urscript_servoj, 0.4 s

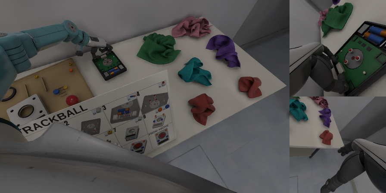R joints -7 53 26 130 54 -84 18, 392 -410 189, 0 0 -100, 100 0 0, 96, tips 15 -12 123, 21 106 124, 4 106 125. L joints 66 50 -80 45 122 -40 -68, 587 438 18, 7 5 -100, -79 61 -3, 24, tips 16 -20 106, 17 -74 107, 7 -44 74. Torso joints 330. Base. Head 20 60. Camera 123 23 569, 47 17 -87, 34 -94 0
servoj([-0.1184, 0.9313, 0.4611, 2.2726, 0.9383, -1.4701, 0.3225]) # right
rq_move(0) # right
set_thumb([0.015, -0.012, 0.123]) # right
set_index([0.021, 0.106, 0.124]) # right
set_middle([0.004, 0.106, 0.125]) # right
servoj([1.1495, 0.8650, -1.4036, 0.7846, 2.1328, -0.6955, -1.1799]) # left
rq_move(191) # left
set_thumb([0.016, -0.020, 0.106]) # left
set_index([0.017, -0.074, 0.107]) # left
set_middle([0.007, -0.044, 0.074]) # left
set_torso([0.330])
set_base([0.000, 0.000, 0.0000])
set_head([0.3491, 1.0492])

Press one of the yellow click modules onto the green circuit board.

servoj([1.1315, 0.9624, -1.3332, 0.8597, 2.1764, -0.8743, -1.3852]) # left
rq_move(212) # left
set_thumb([0.017, -0.028, 0.106]) # left
set_index([0.017, -0.069, 0.108]) # left
set_middle([0.007, -0.044, 0.073]) # left
set_base([0.000, 0.000, 0.0001])
set_head([0.3479, 1.0505])
